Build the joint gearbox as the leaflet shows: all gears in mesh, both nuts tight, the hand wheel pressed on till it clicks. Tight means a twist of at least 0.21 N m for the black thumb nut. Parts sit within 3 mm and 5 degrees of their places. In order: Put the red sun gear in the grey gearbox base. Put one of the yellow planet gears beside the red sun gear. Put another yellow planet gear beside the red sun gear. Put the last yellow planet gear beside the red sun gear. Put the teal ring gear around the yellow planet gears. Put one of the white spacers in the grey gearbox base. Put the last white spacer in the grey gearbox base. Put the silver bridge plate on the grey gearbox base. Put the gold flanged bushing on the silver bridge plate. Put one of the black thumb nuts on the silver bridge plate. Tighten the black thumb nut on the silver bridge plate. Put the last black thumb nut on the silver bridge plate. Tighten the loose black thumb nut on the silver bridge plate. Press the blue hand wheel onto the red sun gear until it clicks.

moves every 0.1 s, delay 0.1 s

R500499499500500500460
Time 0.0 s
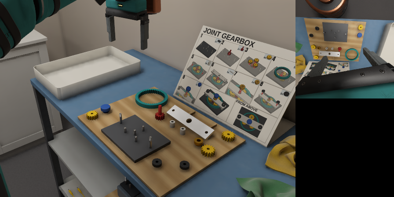C531 R486573452500600500419500559110

R503497500500500500460
R508493501500500500460
R519497505502500499460
R533506510504499497464
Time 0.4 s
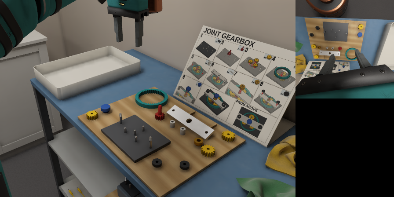C531 R488572452500600500419500559052

R541522512506498496500
R542536512507498495500
R536547510508498495500
R529555508508498494500
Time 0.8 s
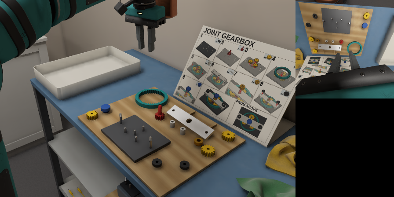C531 R502581457504600507418500557026

R522559506508498494500
R517562504508498494500
R512562503509498494500
R508563502509498494500
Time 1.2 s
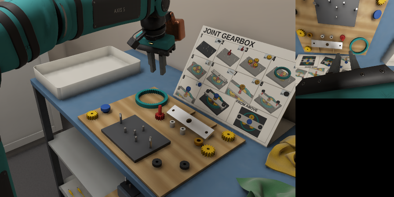C531 R510602459511598516417500555026

R505557500508498495500
R503549499506498496500
R501537499
R500526499
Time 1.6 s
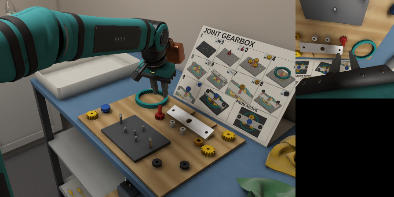C531 R513622460516596525415500553026

R499514499
R499506499501500500500
hold
hold
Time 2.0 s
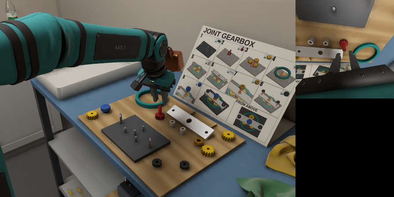C531 R512628460516595526415500553026

hold
hold
hold
R499497499
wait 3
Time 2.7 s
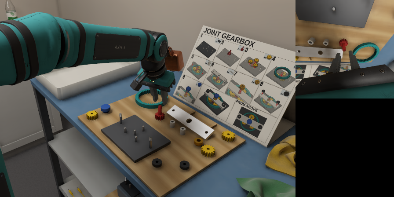C531 R512627460516595526415500553026

R500500499
R500506499
R500512499
R500518500
R500520500
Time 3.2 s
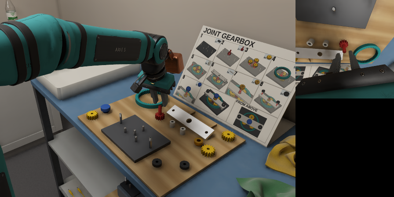C531 R512630460516595526415500553026

R499518499
R499514499
R499509499
R500505499
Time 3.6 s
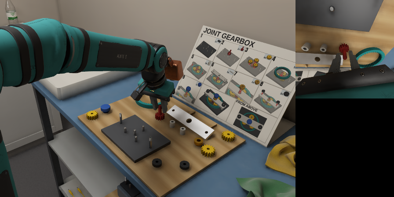C531 R512637460516595526415500553026

R500502499
hold
R499499499500500499480
hold
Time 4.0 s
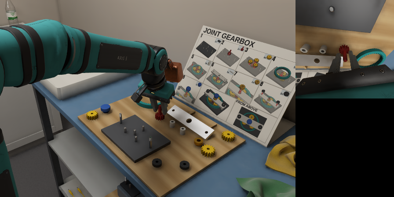C531 R512638460516595526415500553026

hold
R500499500
hold
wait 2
R500493499
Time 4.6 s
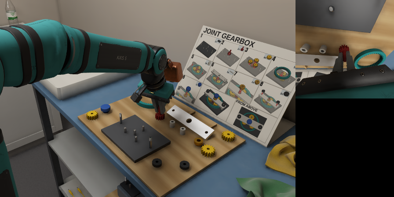C531 R512638460517595526415500553011

R498486497
R493474490
R485467480
R476467468
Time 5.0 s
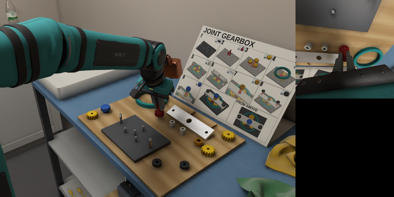C531 R511633458517595526415500553011

R469475458
R465485453
R465493453
R469500458
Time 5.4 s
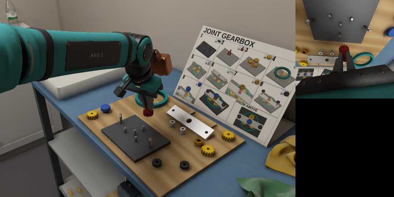C531 R500624444517595526415500553011

R474505466
R483508477
R490508486
R496507494
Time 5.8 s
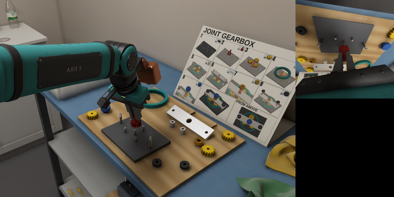C531 R492626433517595526415500553011

R498505497
hold
hold
hold
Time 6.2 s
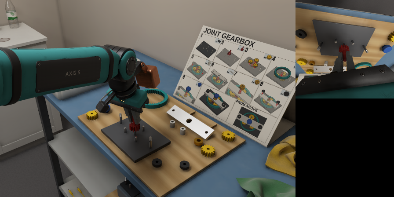C531 R491628432517595526415500553011

R500499500500502500500
R500499500500504500500
R500499500500508500500
R499498499500511500500
R499498499500510500500
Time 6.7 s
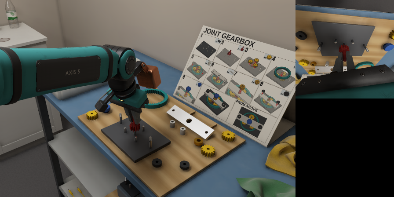C531 R491628432518595525419500558011

R499499499500507500500
hold
hold
hold
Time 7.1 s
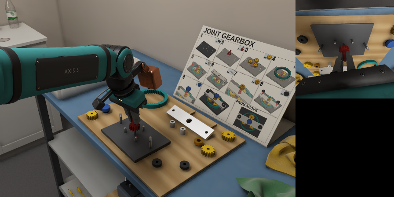C531 R491628432520595523424500565011

hold
R500500499
R500501500
R500502500
R500502500
R500503499
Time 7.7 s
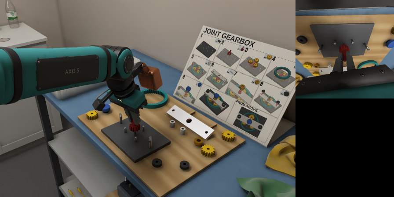C531 R491629432520595523424500565011

R500504499
R499504499
R499504499
R500505500
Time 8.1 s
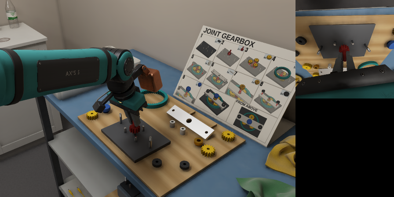C531 R491631432520595523424500565011

R500505500
R500505499
R500505499
R500506499
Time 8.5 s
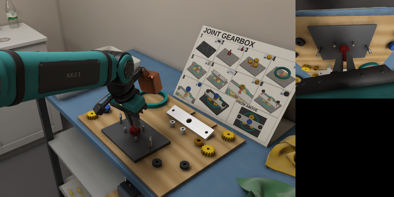C531 R491633432520595523424500565011

R500505499
R500504499
hold
hold
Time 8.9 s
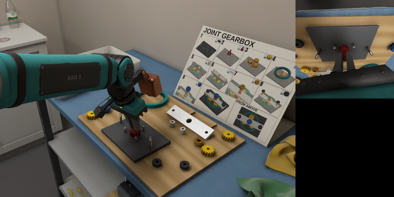C531 R491635432520595523424500565011

R500500500
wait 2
R500500500500500500515
R500500500500500500508
hold
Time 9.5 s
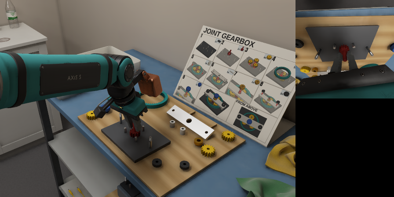C531 R491635432520595523424500565024

hold
R499495499
R499489499
R499480499
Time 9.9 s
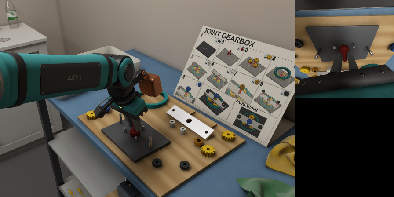C531 R491634432520595523424500565019

R500470499
R496467501
R490470506500499500500
R479478514500495500500
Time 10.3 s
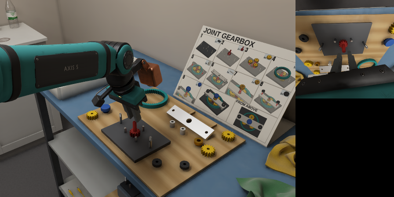C531 R490625433520595523424500565019

R467485524500489500500
R456492531500485500537
R451498535500482500500
R449504536500482501500
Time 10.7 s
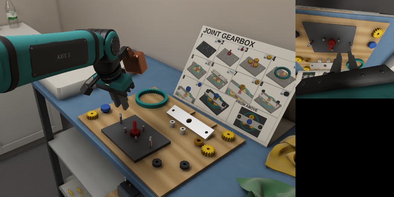C531 R479620441517595525416501554031

R449510536500481501500
R451516534500481501500
R454522532500481501500
R461527527500484501500
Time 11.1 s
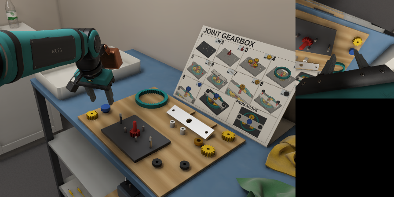C531 R462624454511596527406501534056

R471530520501487501500
R482528511501491501500
R491522505
R497513501
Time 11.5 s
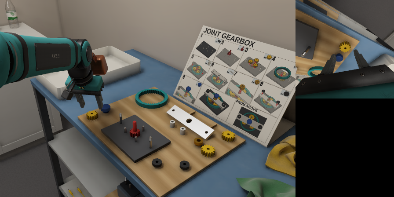C531 R452634461506596529402501519056

hold
R500501499
hold
hold
hold
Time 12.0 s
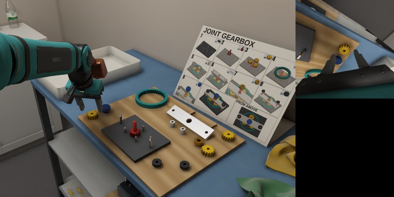C531 R452637462506595529402500518056

R500503499
R500507499
R500511499
R500512499
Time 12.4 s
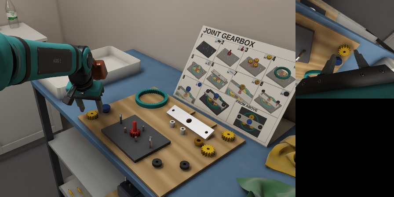C531 R452639462506595529402500518056

R500510499
R500508499
R500505499
R500503499
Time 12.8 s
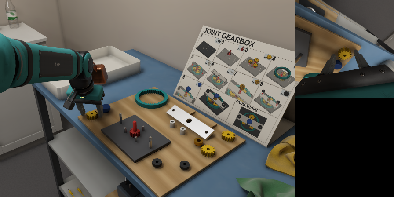C531 R452642462506595529402500518056

hold
hold
R500499499500500500476
hold
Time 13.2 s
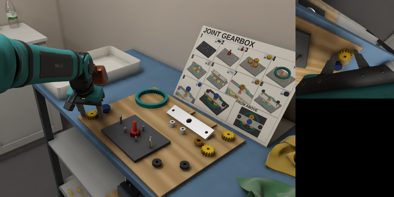C531 R452643462506595529402500518056

hold
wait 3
R500491499
R501482498
R506467492
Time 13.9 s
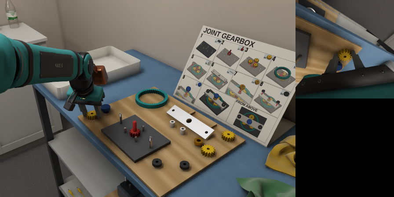C531 R452643462506596529402500518041

R514457485
R526454475
R535459466
R543468459
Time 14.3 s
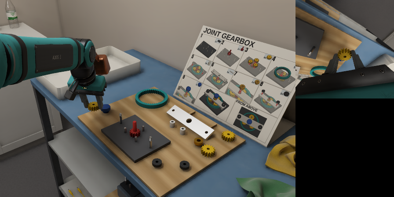C531 R456630457506595529402500518041

R546476456499500500500
R548484454
R549490453
R549497453
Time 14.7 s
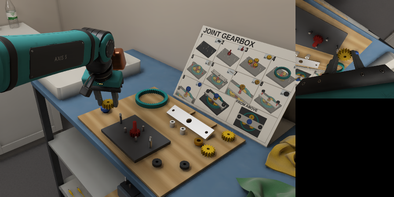C531 R472620443505595529402499518041

R546501456
R538508464
R527515474
R515525485
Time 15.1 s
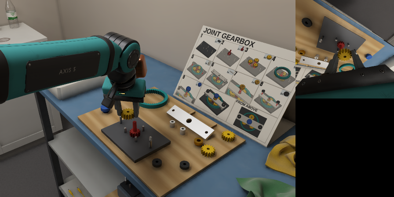C531 R488620427504596529402499518041

R507531493
R501528497
R500520498
R499512499
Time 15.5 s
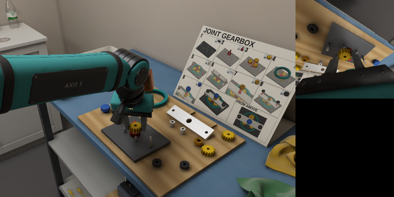C531 R492630423505596528402500518041

R499507499
hold
hold
R500499500
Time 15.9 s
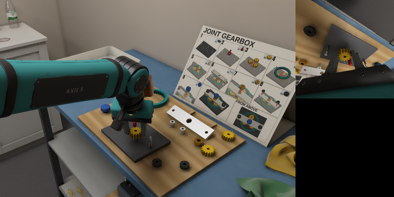C531 R492633423505596529402500518041

hold
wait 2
R500500499
R500501500
R500502500
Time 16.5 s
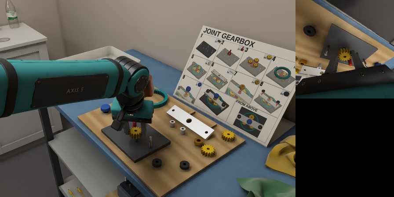C531 R492634423505596529402500518041

R499503500
R499504499
R499504499
R500504499
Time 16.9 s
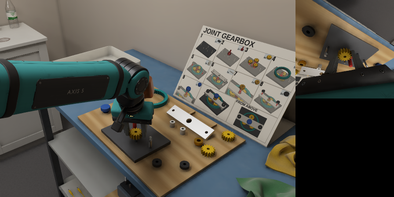C531 R492635423505596529402500518041

R500504499
R500505499
R500505500
R500505500
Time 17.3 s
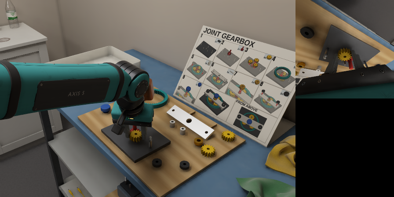C531 R492637423505596529402500518041

R500505499
R500505499
R500505499
R500504499500501500500
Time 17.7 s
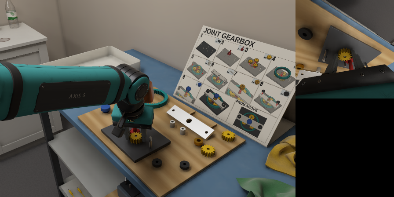C531 R492639423505596529402500518041

hold
hold
R500500499
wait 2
R500500499500500500514
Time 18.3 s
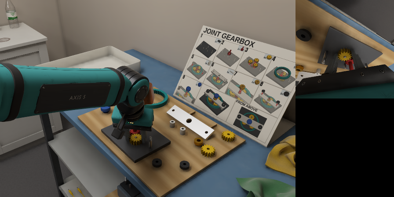C531 R492640423505596529402500519041

R500500499500500500508
hold
hold
R499495500
